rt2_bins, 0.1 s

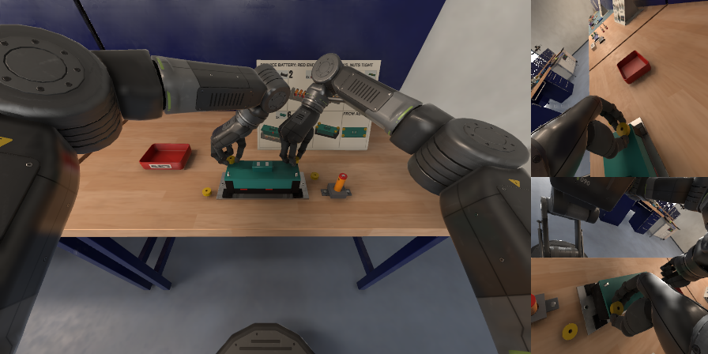R 564 -84 86, 1 1 -100, -66 75 0, 17, tips 14 29 124, 24 60 126, 6 61 125, -10 43 56, -22 42 50. L 562 100 85, 1 0 -100, 5 -100 0, 16, tips 15 -31 124, 23 -65 126, 5 -60 125, -10 -42 56, -22 -42 51. Base. Head 0 36. Camera 165 0 413, 70 0 -71, 0 -100 0

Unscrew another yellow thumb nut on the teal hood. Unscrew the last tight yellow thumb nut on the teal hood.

0 128 128 128 128 128 147 251 128 128 128 128 128 128 128 128 128 128 128 128 128 128 128 128 128 128 128 128 146 252 128 128 128 128 128 128 128 128 128 128 128 128 128 128 128 128 128 128 128 128
